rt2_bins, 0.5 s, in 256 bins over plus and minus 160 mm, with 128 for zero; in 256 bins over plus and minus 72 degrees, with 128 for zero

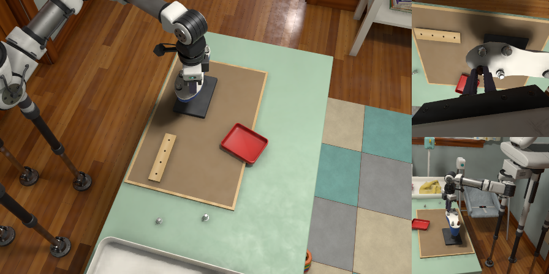R 734 128 181, 0 0 -100, -20 98 0, 14. Camera 865 -550 1051, -7 51 -86, 99 14 0

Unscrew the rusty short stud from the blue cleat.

0 128 128 128 128 128 234 255
